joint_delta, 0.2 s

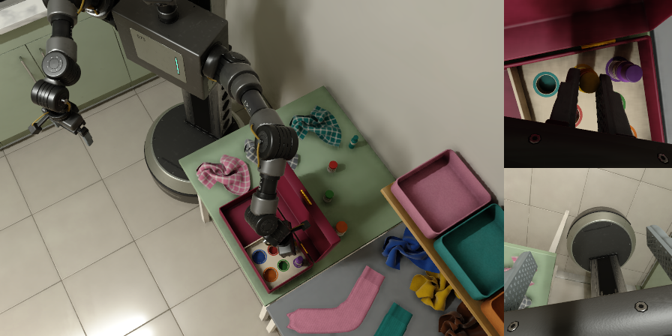R joints 149 -12 -146 74 -27 72 -171, 540 -17 405, 0 0 -100, 0 -100 0, 110. L joints -53 132 0 77 -55 24 -125, 409 715 103, -23 29 -93, 78 62 0, 18. Torso joints 666. Base. Camera 889 772 1753, -36 -18 -91, -51 86 3

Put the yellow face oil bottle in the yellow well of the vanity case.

L496500501498502499501482
